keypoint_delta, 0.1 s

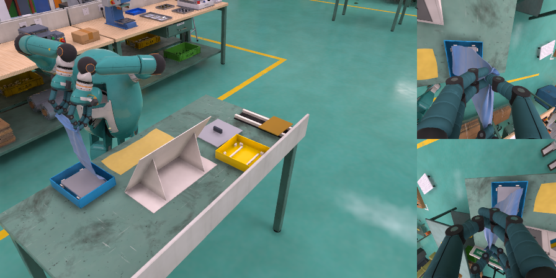R -608 681 1184, -25 91 -32, 56 41 72, 0, tips 0 0 142, 12 -6 142, -12 -4 145. L -512 705 1108, -25 91 -33, -57 -41 -71, 0, tips 0 7 145, 12 -4 146, -12 -3 147. Base. Camera 1052, 0 57 82, 100 0 0

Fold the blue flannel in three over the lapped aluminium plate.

R491505492500501499505504505t500515490i500492496m500486492 L491506492502502502502502502t500477487i500518491m500518490 B500500500
